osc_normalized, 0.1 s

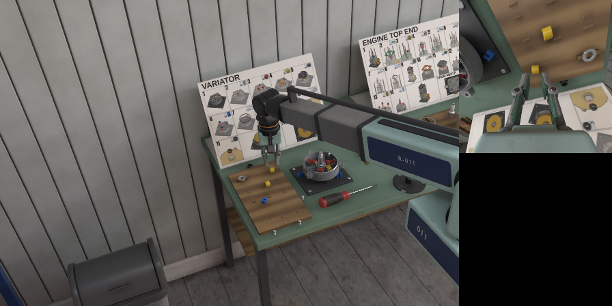R 254 -684 43, 0 0 -100, 95 -30 0, 22. Base. Camera 714 546 1120, -20 -76 -62, -94 33 -11

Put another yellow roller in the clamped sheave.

[0.001, -0.001, -0.017, 0.000, 0.000, 0.000, 0.54, 0.000, 0.000, 0.000]
